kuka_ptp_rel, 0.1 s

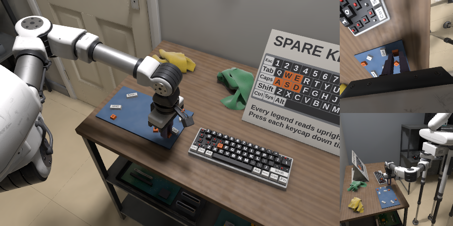R joints -43 95 98 130 92 85 10, 582 -118 874, 1 7 -100, -99 12 0, 15. Torso joints 648. Base. Camera 131 -406 1571, 56 34 -75, 46 -88 -5

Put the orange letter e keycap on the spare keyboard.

PTP_REL {A1 4.00, A2 0.38, A3 -1.08, A4 -3.21, A5 -1.42, A6 0.74, A7 -2.12}
GRIP(12.0)
